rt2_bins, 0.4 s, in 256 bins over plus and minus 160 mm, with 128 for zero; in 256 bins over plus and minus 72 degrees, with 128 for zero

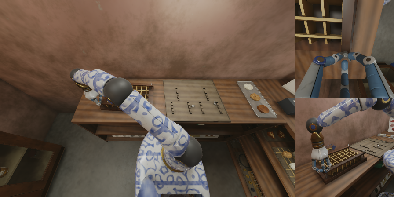R 395 503 93, 0 0 -100, -86 51 0, 12, tips 0 -15 146, 15 9 147, -8 5 142. Base. Head 0 57. Camera 10 151 729, 54 0 -84, 0 -100 0

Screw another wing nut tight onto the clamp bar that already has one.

0 133 125 128 128 128 61 255 128 132 127 125 126 127 131 126 127 128 128 128 128 128
